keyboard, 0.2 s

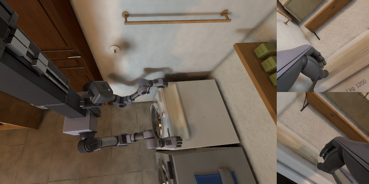R 350 1018 65, 72 69 7, 68 -73 7, 20, tips 15 29 124, 22 64 125, 5 64 125, -12 64 122, -32 65 109. L 293 1016 527, 73 68 7, -68 73 -6, 16, tips 15 -31 124, 22 -63 125, 5 -62 125, -12 -63 122, -32 -64 109. Base. Camera 1896, 4 91 42, 100 -4 0

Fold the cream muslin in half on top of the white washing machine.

R> a15 r12 s5 j4 z3 thumb 0 -2 0 index 0 2 0 middle 0 2 0 ring 0 4 0 little 0 2 0 L> a15 r11 w1 j4 z3 thumb 0 1 0 index 0 -1 0 middle 0 -3 0 ring 0 -1 0 little 0 -2 0
